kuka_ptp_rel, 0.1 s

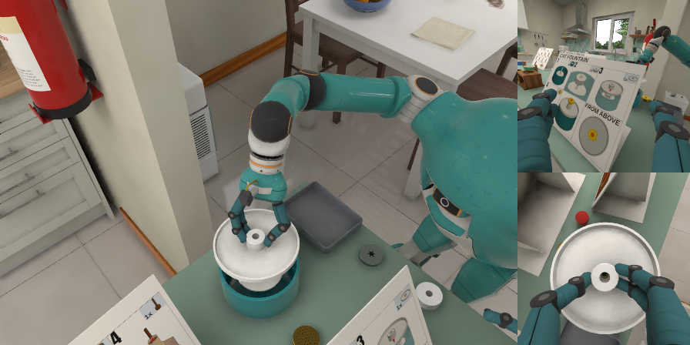R joints 135 42 -61 64 -86 92 -79, 645 -2 1041, 28 29 -92, 69 -72 -2, 28, tips 0 -23 144, 12 23 146, -12 23 146. L joints 46 48 69 128 -81 92 -93, 422 377 1079, 80 -59 -7, -59 -81 5, 126, tips 0 75 145, 12 -74 147, -12 -74 147. Torso joints 316. Base. Camera 799 454 1743, -23 -64 -73, -92 39 -5

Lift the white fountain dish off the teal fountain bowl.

R: PTP_REL {A1 0.48, A2 -0.11, A3 0.12, A4 1.07, A5 0.18, A6 0.34, A7 1.39}
R: GRIP(13.8)
L: PTP_REL {A1 -0.02, A2 -0.01, A3 0.09, A4 -0.02, A5 0.06, A6 0.03, A7 -0.02}
